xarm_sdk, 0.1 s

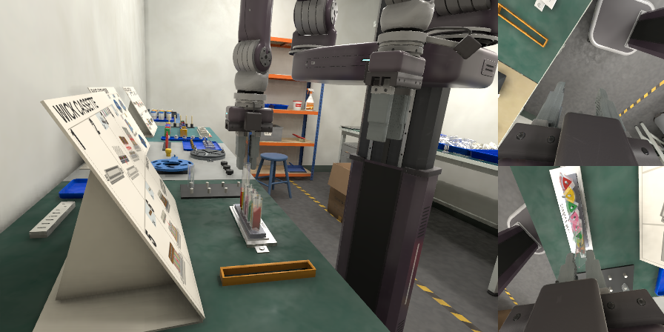R 364 -63 129, 0 0 -100, 92 -38 0, 18. L 267 192 232, 0 0 -100, -100 -8 0, 50. Base. Camera 746 456 284, -58 -78 -24, -81 59 6
right.set_servo_cartesian([363.8, -63.0, 129.1, -179.8, -0.2, 67.4])
right.set_gripper_position(160)
left.set_servo_cartesian([267.1, 192.0, 232.0, -179.9, 0.0, -85.3])
left.set_gripper_position(454)
base.move(0.0, 0.0, 0.0)

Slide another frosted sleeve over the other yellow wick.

right.set_servo_cartesian([364.2, -62.3, 127.2, -179.8, -0.2, 67.4])
right.set_gripper_position(134)
left.set_servo_cartesian([267.2, 192.1, 232.0, -180.0, 0.0, -85.3])
